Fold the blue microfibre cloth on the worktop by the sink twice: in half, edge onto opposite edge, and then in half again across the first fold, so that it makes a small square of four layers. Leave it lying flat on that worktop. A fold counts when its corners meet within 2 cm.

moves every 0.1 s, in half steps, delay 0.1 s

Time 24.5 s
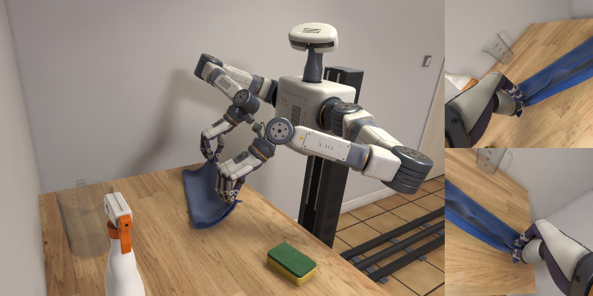C522 R492608499493600499403493476000t516534626i522550625m505550626r488547622l472549610e486545581 L506608437493600499597507524000t515464625i521449626m504449626r487453621l472451609e611580427

L494490498
R500498500
hold
hold
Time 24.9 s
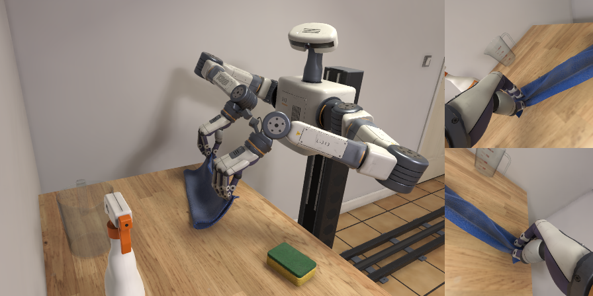C522 R491606499493600499403493476000t516534626i522550625m505550626r488547622l472549610e486545582 L505606436493600499597507524000t515464625i521449626m504449626r487453621l472451609e610580427

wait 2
R509512502 L507512503
R516526505 L518526507
R525544507 L528544510
R529554508 L531556512
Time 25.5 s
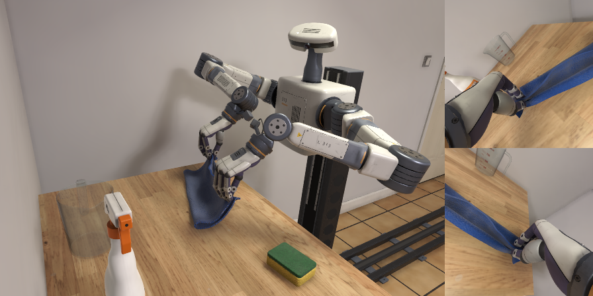C522 R493610500493600498403493476000t516534626i522550625m505550626r488547622l472549610e486546581 L507610437493600499597507524000t515464625i521449626m504449626r487453621l472451609e614580427

R531560509 L531560509
R527556508 L525556507
R516546505 L516544505
R507534501 L507534503
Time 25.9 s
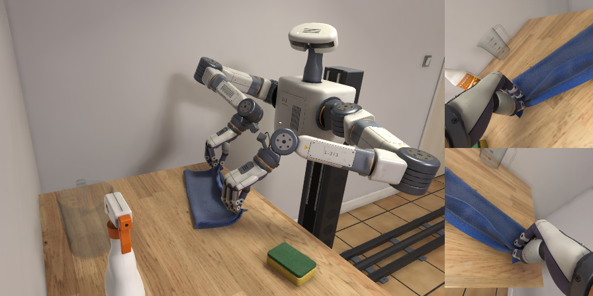C522 R498620501493600499403493476000t516534626i522550625m505550626r488547622l472549610e485551577 L512620439493600499597507524000t515464625i521449626m504449626r487453621l472451609e620582428

R500524500 L500524500
R497518500m500493497 L498518499
R500512500t500517494i499501500m499499498r499505500l499505500 L498512499t501486495i499504498m500500499r500494501l499495501
Rt499501498i499511501m499512500r499513501l498513501 L500506500t500501498i500489501m500489500r499486501l498487501
